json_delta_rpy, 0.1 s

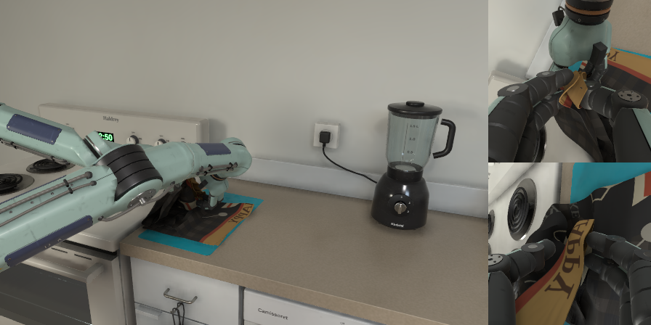R 861 -299 83, 44 64 -63, 0 -71 -71, 38, tips 0 -30 176, 15 30 178, -15 31 178. L 742 -312 188, 87 -22 -43, -48 -53 -70, 0, tips 0 10 176, 15 -4 177, -15 -6 178. Camera -138 -862 569, 88 35 -32, 38 -93 1

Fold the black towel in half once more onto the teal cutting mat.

{"right": {"position": {"x": -0.3, "y": -1.1, "z": 0.0}, "grip": 0.22, "thumb": {"thumb_x": 0.0, "thumb_y": 2.4, "thumb_z": 0.7}, "index": {"index_x": 0.0, "index_y": -3.2, "index_z": 0.8}, "middle": {"middle_x": 0.0, "middle_y": -3.1, "middle_z": 0.8}}}
